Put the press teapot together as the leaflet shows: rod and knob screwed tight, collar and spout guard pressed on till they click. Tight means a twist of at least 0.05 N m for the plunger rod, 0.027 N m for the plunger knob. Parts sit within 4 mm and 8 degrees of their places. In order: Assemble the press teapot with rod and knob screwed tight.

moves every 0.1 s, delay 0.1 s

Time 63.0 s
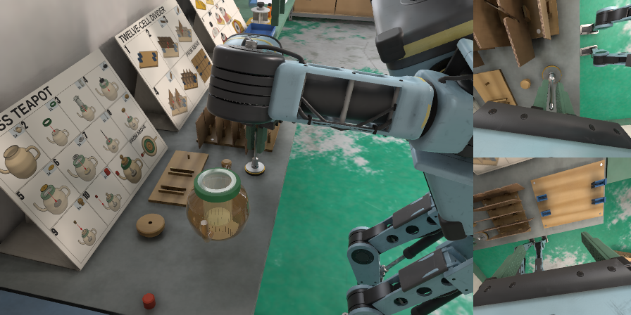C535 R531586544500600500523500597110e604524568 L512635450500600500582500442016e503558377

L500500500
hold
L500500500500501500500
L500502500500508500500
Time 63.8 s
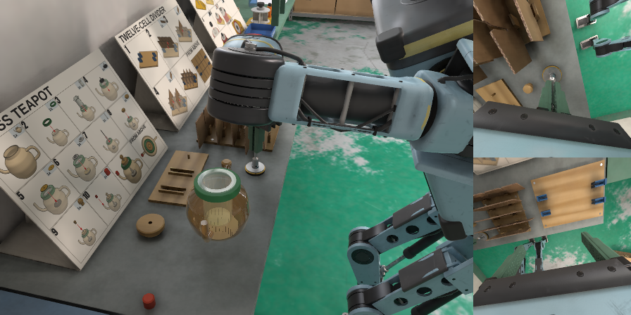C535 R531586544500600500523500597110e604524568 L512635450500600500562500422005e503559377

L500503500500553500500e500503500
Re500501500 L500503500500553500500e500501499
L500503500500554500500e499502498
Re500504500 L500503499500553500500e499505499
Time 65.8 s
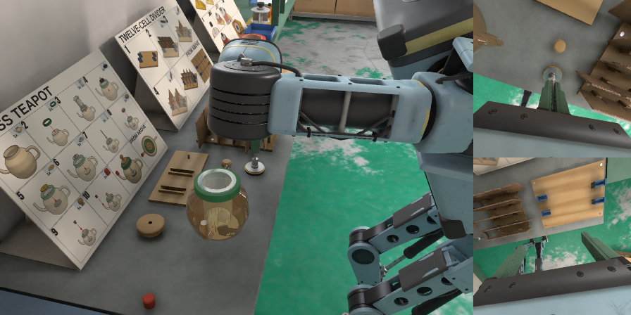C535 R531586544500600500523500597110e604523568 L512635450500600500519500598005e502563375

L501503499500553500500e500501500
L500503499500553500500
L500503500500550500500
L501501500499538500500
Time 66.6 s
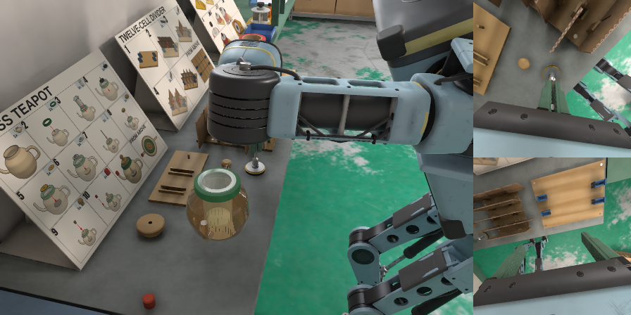C535 R531586544500600500523500597110e604523568 L512635450500600500599500516005e502565375

hold
L500500499500478500514
L500500499500456500511
L500500500500449500500
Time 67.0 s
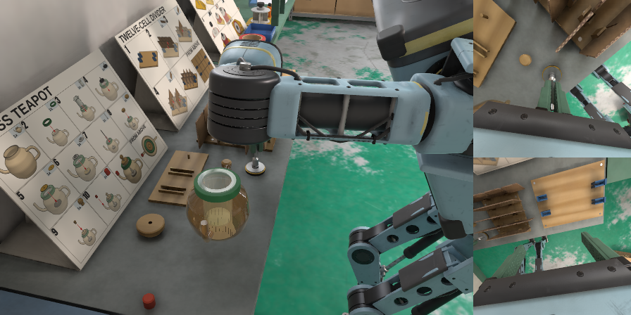C535 R531586544500600500523500597110e604523568 L512635450499600500593501537015e502565375

L499499500500449500500e500497500
L500499500501448500500e500496499
L500500500501448500500e500498499
L500500500500448500500
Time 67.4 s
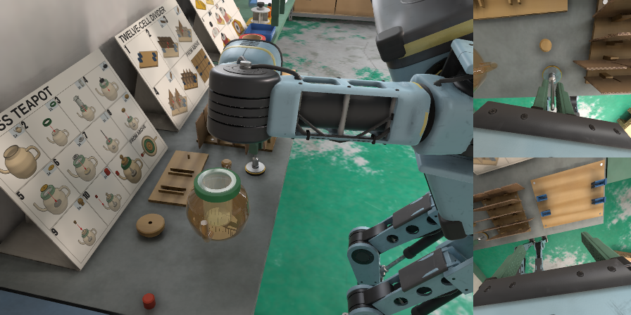C535 R531586544500600500523500597110e604523568 L512635450499600500539500592016e502564375

L500500500500448500500
L500500501500448500500
L500500500500449499500e500499500
L500500500500449500500e501497501
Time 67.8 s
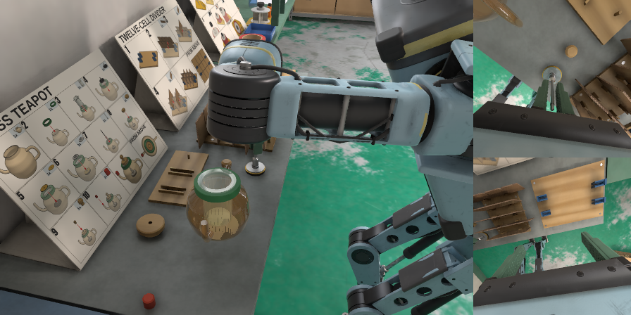C535 R531586544500600500523500597110e604524568 L512635450500600500462500593016e502564375

L500500500500448500500e501498501
L500500500501448500500e500499500
L500501500500448500500e499500498
L500499500500449500500e500499500
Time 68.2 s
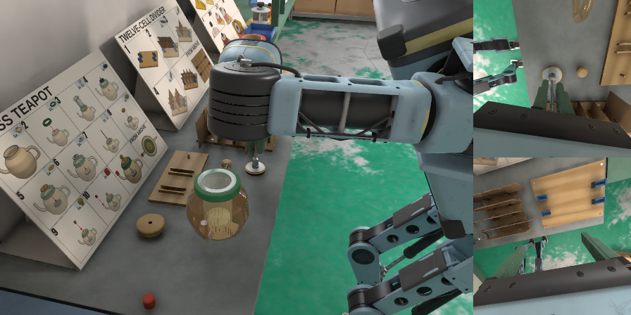C535 R531587544500600500523500597110e604523568 L512636450500600500408500538016e502564375

L500498500500449500500e501497501
L500501500500448500500e500499500
L500501500500448500500
L501501500500449500500
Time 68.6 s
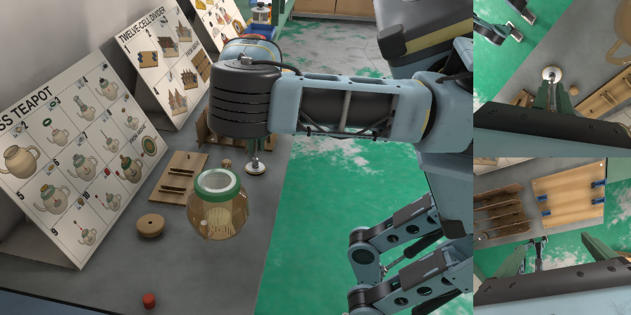C535 R531586544500600500523500597110e604523568 L512636450500600500408500462016e502563375

L499499500500449500500
L500500500500448500500e500497500
L500500500500448500500e501495502
L500500500500448500500e501497502
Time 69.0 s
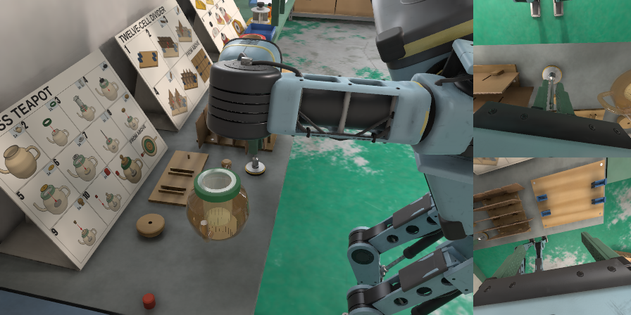C535 R531586544500600500523500597110e604524568 L512635450500600500462500408016e502563375

L500500500500449500500e500498500
L501502499500448500500
L500499500500448500500
L499498501500449500500
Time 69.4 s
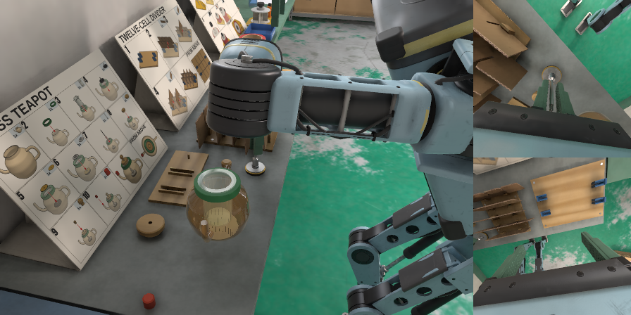C535 R531586544500600500523500597110e604524568 L512635450500600500539500408016e502562375

L500501500500452500500e500497500
L500501500500470500500
hold
L500499500500499500500
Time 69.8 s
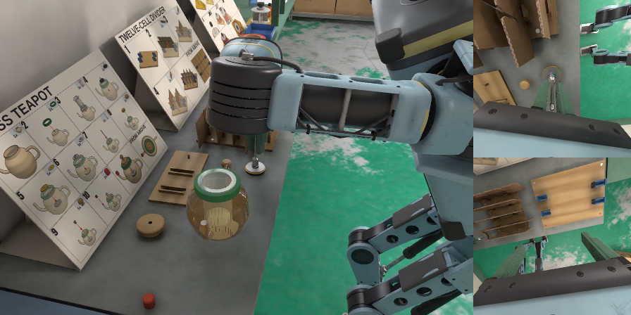C535 R531586544500600500523500597110e604524568 L512635450500600500582500442016e502561376

hold
L500500500500500500484
hold
hold
hold
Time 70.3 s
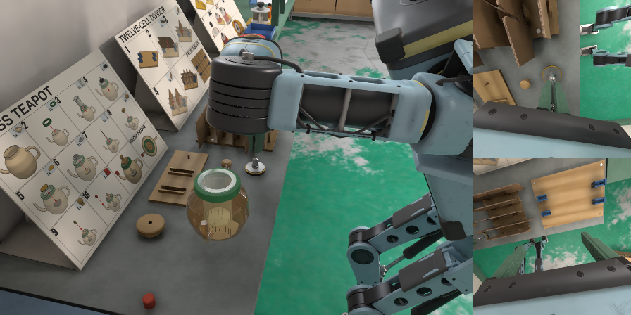C535 R531586544500600500523500597110e604524568 L512635450500600500582500442005e502561376

L500500500500502500500
L500502500500508500500
L500503500500518500500
L500504500500533500500
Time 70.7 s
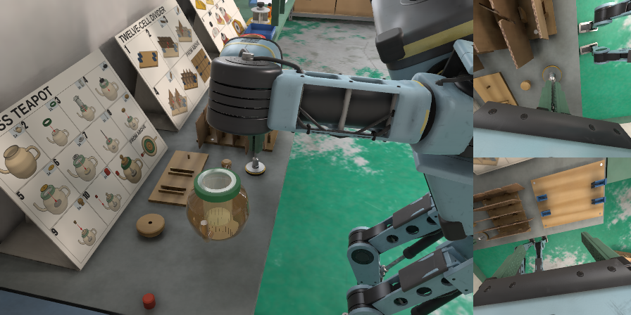C535 R531586544500600500523500597110e604524568 L512635450500600500576500435005e502562376

L500504500500546500500
L500504500500552500500e500502500
L500504500500553500500e500501500
L500504500500553500500e500502500
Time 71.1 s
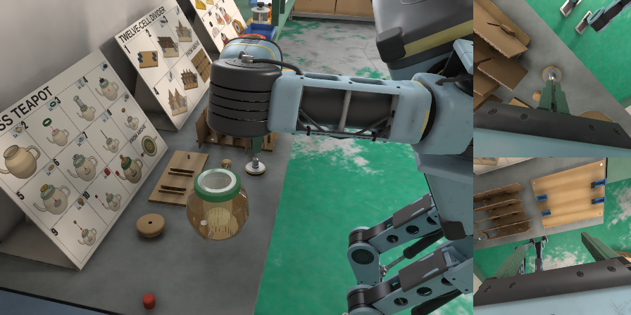C535 R531586544500600500523500597110e604524568 L512635450500600500518500402005e502562376

L500503500500553500500
L500504500500553500500
L500504499500554500500
L500504499500554500500
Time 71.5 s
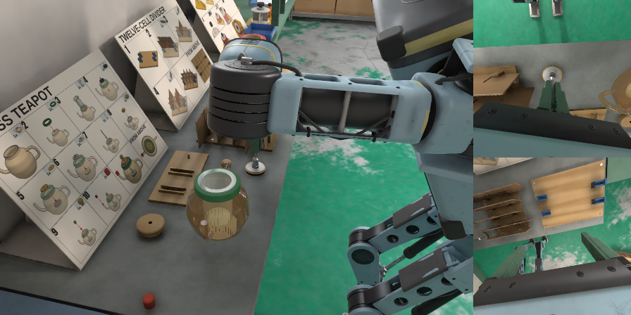C535 R531586544500600500523500597110e604523568 L512635450500600500442500418005e502563376

L500504499500553500500e500501500
L500504499500553500500
L500504500500554500500
L500504500500554500500
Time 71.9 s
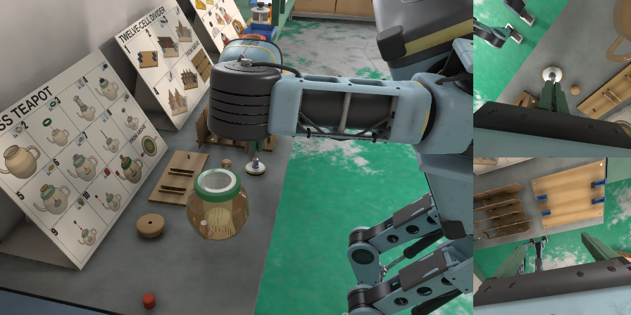C535 R531586544500600500523500597110e604523568 L512635450500600500401500485005e502563375

L499505500500553500500
L499506499500553500500e500502501
L499506499500553500500e500501501
L500507500500553500500e499503500
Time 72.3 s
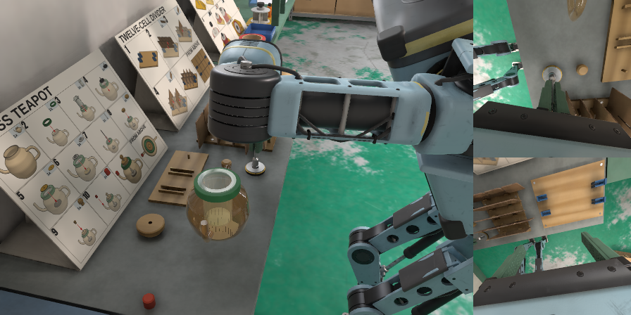C535 R531586544500600500523500597110e604523568 L512635450500600500421500561005e502564375

L500507500500553500500e499504500
L499506499500553501500e500504500
L499505499500553501500e500502500
L499505500500554500500e500502500
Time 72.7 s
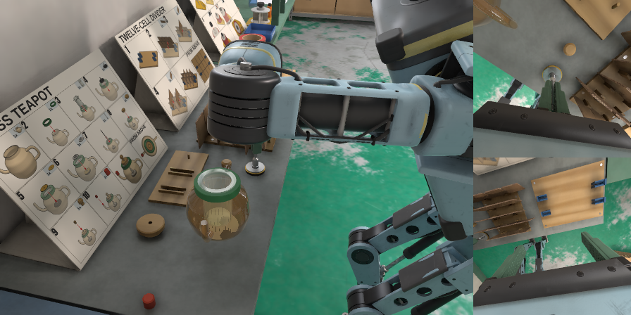C535 R531585544500600500523500597110e604524568 L512636450500600500489500599005e502565375

L500505500500554500500
L500505500500553500500
L500505499500551500500
L500500500500491500500
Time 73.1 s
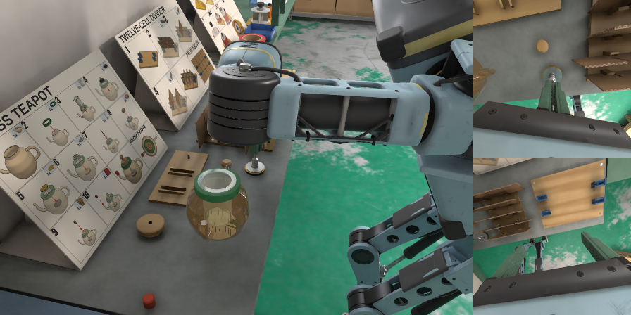C535 R531586544500600500523500597110e604523568 L512636450500600500563500578005e502565375

hold
hold
hold
hold
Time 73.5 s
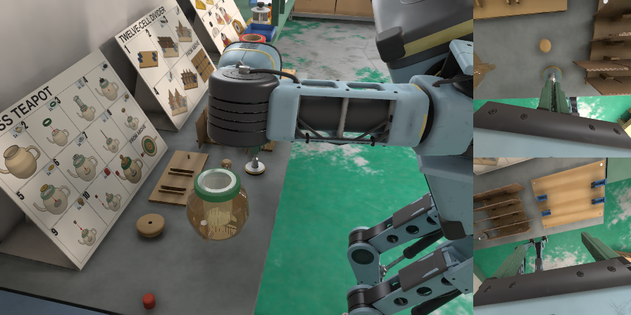C535 R531586544500600500523500597110e604524568 L512636450500600500548500587005e502566375

L500495500
L500488500e501490499
L498478497500497500500e502484496
L496469491500493500500
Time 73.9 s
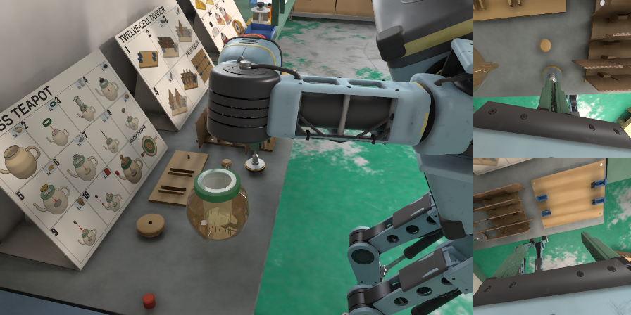C535 R531586544500600500523500597110e604523568 L512632450499600500548500588005e502564375

L492463482500491500500
L488459474500490500500
L485460467500490499500
L484464464500491499500
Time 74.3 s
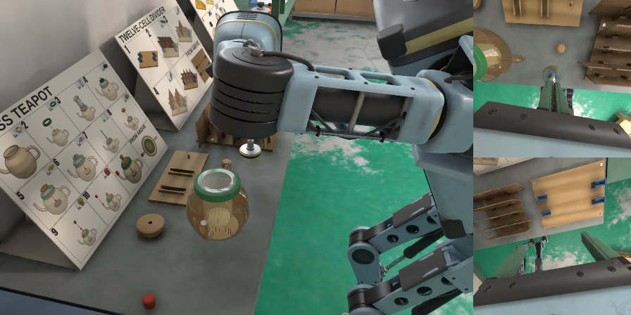C535 R531586544500600500523500597110e604523568 L508616441499600501535500594005e504556366

L482468461499492500500e513486463
L481470458499492500500e516487463
L481474457499491500500e517492462
L481478456500490500500e517497464
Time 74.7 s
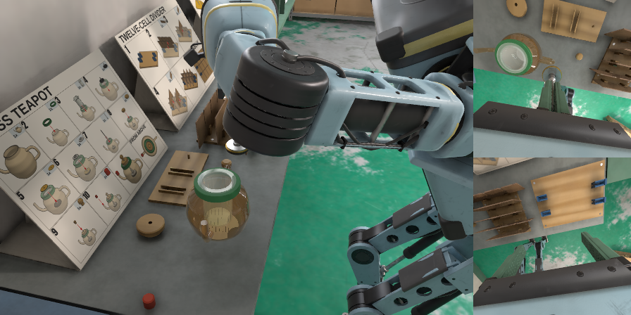C535 R531586544500600500523500597110e604524568 L500602423500600500523500597005e510550349

L480485456500488500500e517501466
L480496457499488500500e516506470
L486508469499489500500e511508479
L493514483500490500500
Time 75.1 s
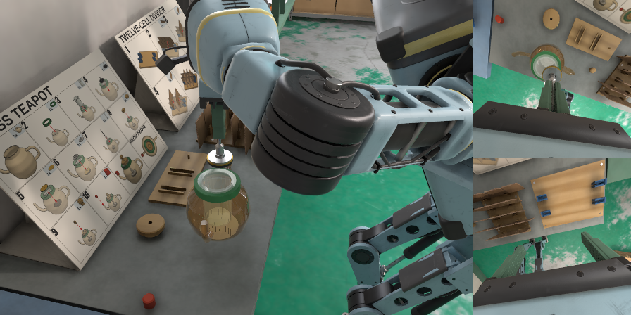C535 R531586544500600500523500597110e604524568 L492598404500600500506500600005e518550334

L497511494
hold
hold
hold
L501506500
